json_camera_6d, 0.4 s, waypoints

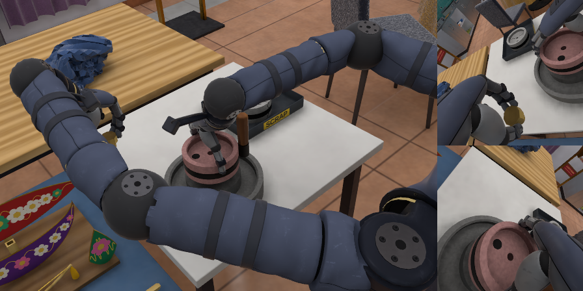R -17 20 990, 15 78 61, -41 -51 75, 96, tips 15 -10 122, 21 120 113, 5 121 115, -12 116 115, -28 115 94. L -228 -19 940, 8 76 65, -49 59 -64, 25, tips 15 -25 124, 24 -66 126, 6 -66 125, -10 -43 56, -22 -42 51. Camera 785, -8 -76 -65
{"right": {"position": [-0.017, 0.020, 0.990], "rotation": [-0.898, 0.367, -0.242, -0.412, -0.513, 0.753], "gripper": 0.096, "thumb": [0.015, -0.010, 0.122], "index": [0.021, 0.120, 0.113], "middle": [0.005, 0.121, 0.115], "ring": [-0.012, 0.116, 0.115], "little": [-0.028, 0.115, 0.094]}, "left": {"position": [-0.228, -0.019, 0.940], "rotation": [0.868, 0.265, -0.421, -0.491, 0.594, -0.638], "gripper": 0.025, "thumb": [0.015, -0.025, 0.124], "index": [0.024, -0.066, 0.126], "middle": [0.006, -0.066, 0.125], "ring": [-0.010, -0.043, 0.056], "little": [-0.022, -0.042, 0.051]}}

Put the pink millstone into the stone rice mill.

{"right": {"position": [-0.014, 0.024, 0.993], "rotation": [-0.899, 0.367, -0.240, -0.412, -0.518, 0.750], "gripper": 0.096, "thumb": [0.015, 0.025, 0.124], "index": [0.020, 0.101, 0.120], "middle": [0.005, 0.107, 0.118], "ring": [-0.012, 0.115, 0.116], "little": [-0.029, 0.116, 0.094]}, "left": {"position": [-0.226, -0.020, 0.938], "rotation": [0.868, 0.266, -0.418, -0.490, 0.593, -0.639], "gripper": 0.011, "thumb": [0.018, -0.045, 0.118], "index": [0.022, -0.054, 0.122], "middle": [0.005, -0.058, 0.122], "ring": [-0.010, -0.043, 0.056], "little": [-0.021, -0.041, 0.052]}}
